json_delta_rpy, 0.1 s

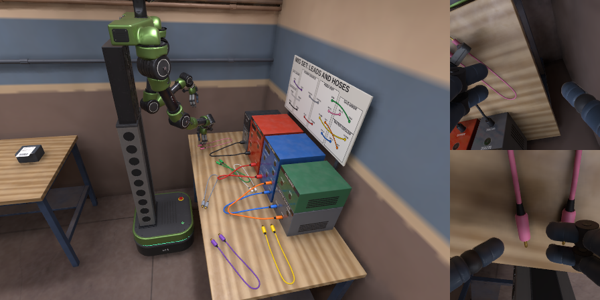R 341 177 36, -16 -5 -98, 30 -95 0, 36, tips 0 -27 130, 12 26 130, -12 26 131. L 331 394 275, 19 -9 -98, 42 91 0, 70, tips 0 44 144, 12 -43 145, -12 -43 145. Base. Camera 160 -1420 1061, 19 80 -56, 98 -20 4

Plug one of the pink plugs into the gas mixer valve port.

{"right": {"position": {"x": 0.0, "y": 0.0, "z": -2.3}, "rotation": {"roll": 0.1, "pitch": -0.5, "yaw": 0.2}, "grip": 0.24}}
